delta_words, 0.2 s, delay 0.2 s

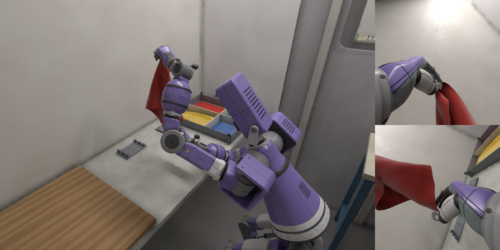R -130 721 1115, -97 -22 4, 4 0 100, 18, tips 15 32 124, 21 63 125, 4 66 125, -12 64 122. L -129 310 1122, -40 47 79, 36 87 -34, 0, tips 17 -44 122, 21 -57 125, 4 -55 124, -12 -53 122. Base. Camera 1760, -1 52 85, 100 2 0

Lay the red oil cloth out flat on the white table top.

R close 3t500502500i500498500m500497500r500499500 L right 0t501489495i499509497m500502499r500500500 B500500500
